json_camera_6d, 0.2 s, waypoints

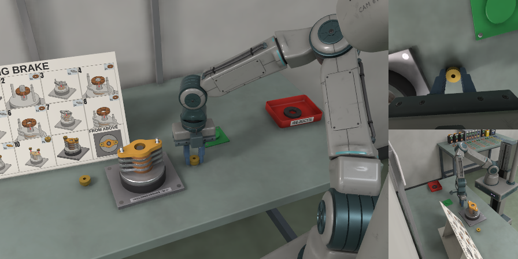R 0 83 1185, 1 79 61, 98 -13 16, 28. Camera 1657, -1 -79 -61
{"arm": {"position": [0.000, 0.083, 1.185], "rotation": [-0.205, -0.599, 0.774, 0.979, -0.133, 0.156], "gripper": 0.028}}

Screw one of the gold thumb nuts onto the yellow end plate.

{"arm": {"position": [-0.001, 0.061, 1.168], "rotation": [-0.323, -0.578, 0.749, 0.946, -0.205, 0.249], "gripper": 0.000}}
